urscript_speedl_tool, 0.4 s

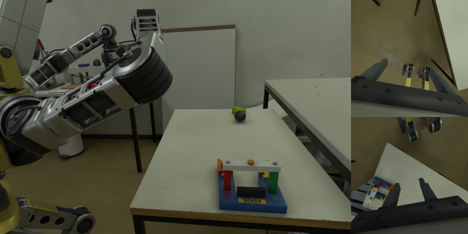R -79 168 679, 0 100 0, -57 0 82, 50. L -303 179 1076, 0 100 0, 68 0 -73, 110. Base. Camera 1169, -2 35 94, 100 6 0

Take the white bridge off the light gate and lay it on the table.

speedl(in_tool([-0.092, -0.191, 0.089, -0.01, 0.00, 0.52]), a=5) # right
rq_move(139) # right
speedl(in_tool([0.000, 0.000, 0.000, 0.00, 0.00, 0.00]), a=5) # left
rq_move(0) # left
set_base([0.000, 0.000, 0.000])
